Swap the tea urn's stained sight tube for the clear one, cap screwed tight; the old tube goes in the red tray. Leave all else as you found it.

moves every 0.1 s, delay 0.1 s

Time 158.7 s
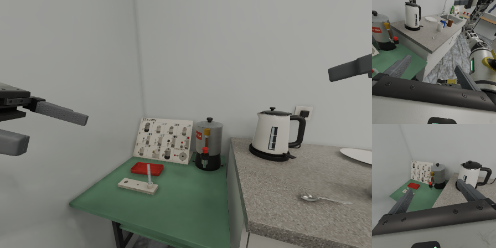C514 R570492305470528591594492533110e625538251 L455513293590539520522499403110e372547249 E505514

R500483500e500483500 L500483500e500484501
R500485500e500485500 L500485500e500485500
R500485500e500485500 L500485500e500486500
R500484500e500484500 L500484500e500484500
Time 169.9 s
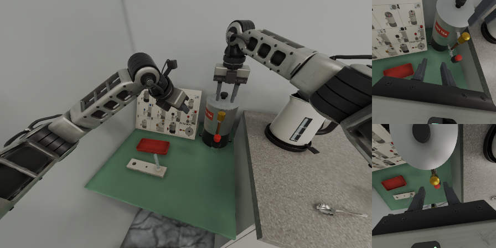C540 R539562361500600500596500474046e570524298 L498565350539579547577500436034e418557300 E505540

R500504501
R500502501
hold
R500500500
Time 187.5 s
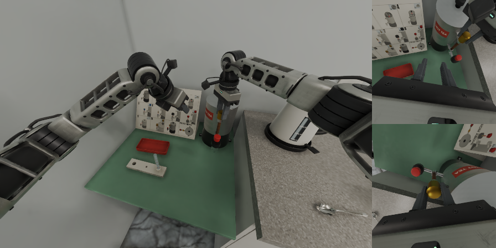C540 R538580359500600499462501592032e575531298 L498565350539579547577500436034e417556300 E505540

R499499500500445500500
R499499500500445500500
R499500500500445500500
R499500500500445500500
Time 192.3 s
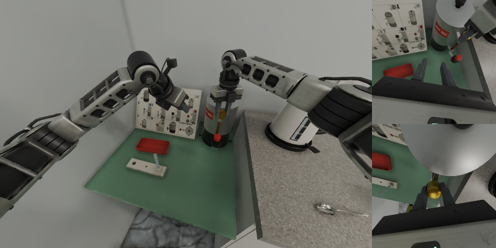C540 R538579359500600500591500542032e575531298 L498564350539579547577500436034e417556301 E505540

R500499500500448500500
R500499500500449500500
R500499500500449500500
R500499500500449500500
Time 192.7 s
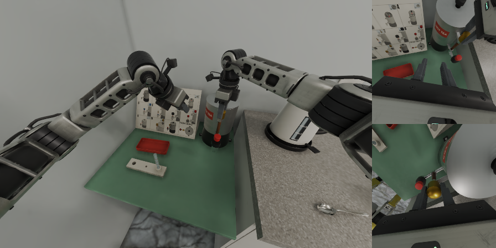C540 R538579359500600500536500593032e575531298 L498564350539579547577500436034e417556301 E505540

R500499500500449500500
R500499500500449500500
R500499500500448500500
R500499500500448500500
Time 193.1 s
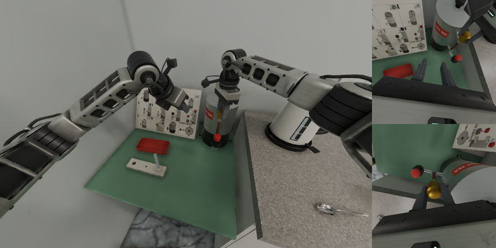C540 R538579359500600500461500592032e575530298 L498564350539579547577500436034e417556301 E505540

R500499500500449500500
R500499500500449500500
R500499500500449500500
R500499500500449500500
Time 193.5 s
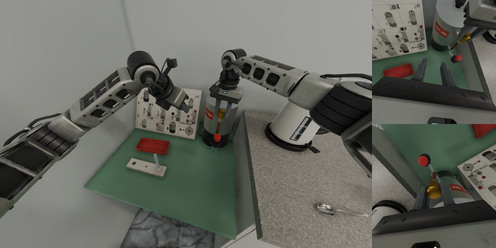C540 R538579359500600500412500547032e575530298 L498564350539579547577500436034e417556301 E505540

R500499500500452500500
R500498500500470500500
R500498500500489500500
hold
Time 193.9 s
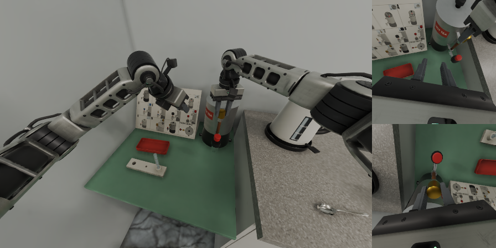C540 R538578359500600500401500486032e575530298 L498564350539579547577500436034e417556301 E505540

hold
hold
R500492500
R500484500
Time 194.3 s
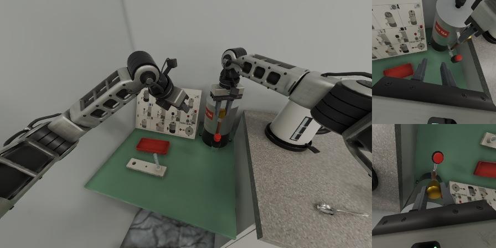C540 R538577359500600500401500484032e575529298 L498564350539579547577500436034e417556301 E505540

R499476500
R501472498501500500500
R510474493504500501500
R522482485507500502500
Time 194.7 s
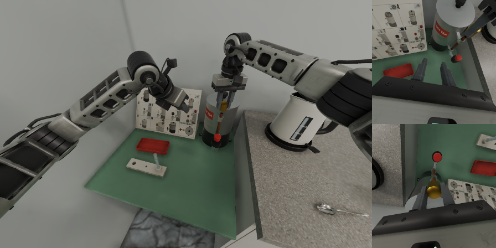C540 R539567359500600502401500484032e575525297 L498564350539579547577500436034e418556301 E505540

R532492478511500504500
R537500473514500505500 L502500500
R539503470515500506500 L509503501502501498500
R539503469515500505500 L519506502505501496500
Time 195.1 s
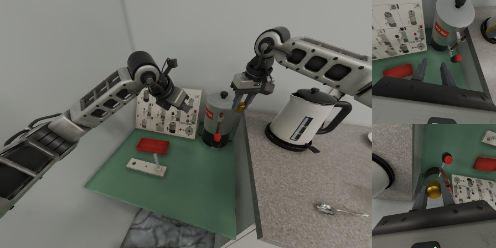C540 R555564347493597523401497484032e605527281 L499564350541578548576500436034e418557301 E505540

R539504470514499505500 L531509503508502493500
R536503473513499505500 L541511504510503491500
R529502479511500504500 L546514504511503490500
R519501485507500502500 L547513504511503490500
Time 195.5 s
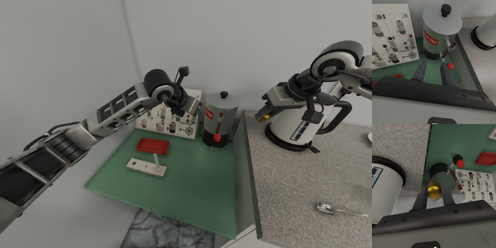C540 R570565336487590542402494482032e622531258 L516569352551565556574500433034e425564300 E505540

R509501492503500501500 L543512504511503491500
R503500498501500500500 L537511503509502492500
L526508504506501494500
L515505505503501497500
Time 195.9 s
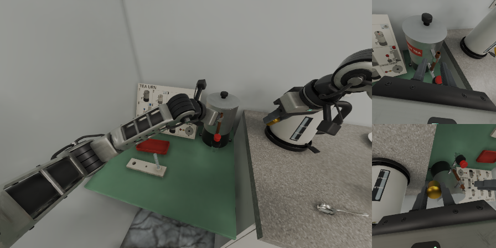C540 R573565333486588545402494482032e624532254 L531574353559552561572500430034e433570299 E505540

L506503504
L502501502
L501500500
L501500500
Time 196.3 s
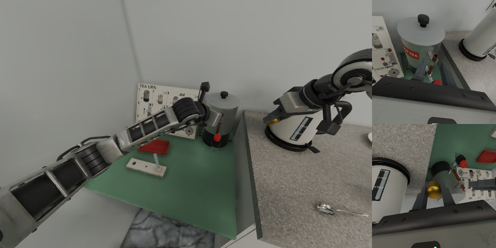C540 R573565333486588545402494482032e624532254 L533575354560550562571500430034e436571298 E505540

hold
hold
L505504505
L511508509
L513510511
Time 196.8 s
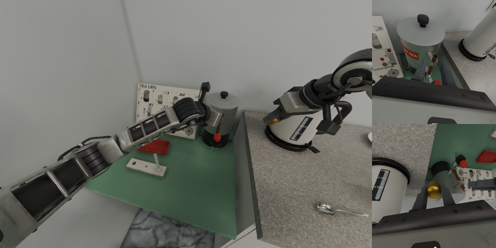C540 R573565333486588545402494482032e624532254 L534575355561550562571500430034e437571298 E505540

L512509509
L507505506
hold
hold
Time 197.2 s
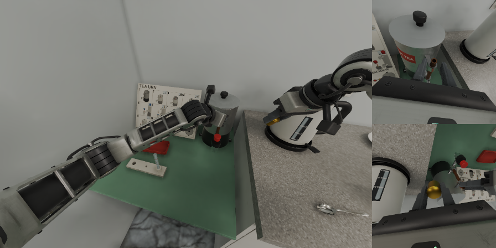C540 R572565333486588545402494482032e624532254 L539579359560550562571500430034e442571299 E505540

L500500499500500500466
hold
L500500500
L501500499500501499500
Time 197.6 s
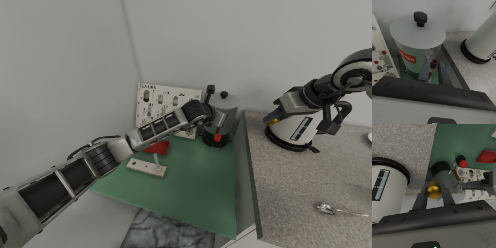C540 R572565333486588545402494482032e624532254 L539579359560550562572500430021e442571299 E505540

L501499499
L501494499
L501487499
L501473499
